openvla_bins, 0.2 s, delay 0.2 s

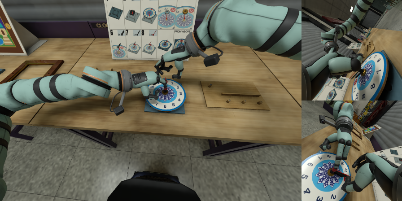R 61 -89 372, -4 61 79, -93 -32 20, 19, tips 14 17 90, 14 62 92, 5 36 62. L 33 -50 366, 53 17 83, -79 46 41, 0, tips 46 -40 57, 20 -56 106, 5 -34 53. Base. Camera 341, -4 -55 -83

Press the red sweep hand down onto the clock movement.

128 128 128 128 128 128 62 128 128 128 128 128 128 128 128 128 128 127 127 128 128 128 0 128 128 128 127 125 128 128 128 128 128 128 128
